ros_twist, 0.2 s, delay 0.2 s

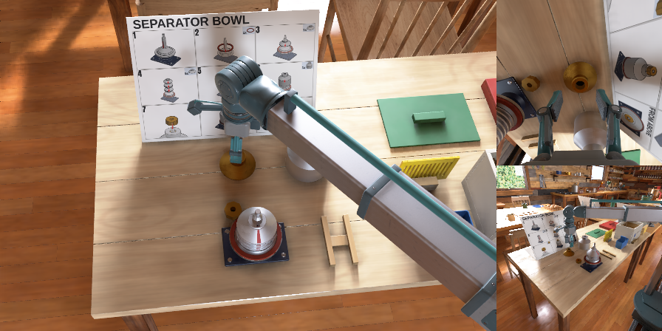R 574 -687 888, 0 1 -100, -23 -97 -1, 58. Camera 652 -24 1942, -8 -50 -86, -99 11 2

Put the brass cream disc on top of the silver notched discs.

twist: {linear: {x: 0.000, y: 0.000, z: 0.000}, angular: {x: 0.00, y: 0.00, z: 0.00}}
gripper: {position: 0.058}
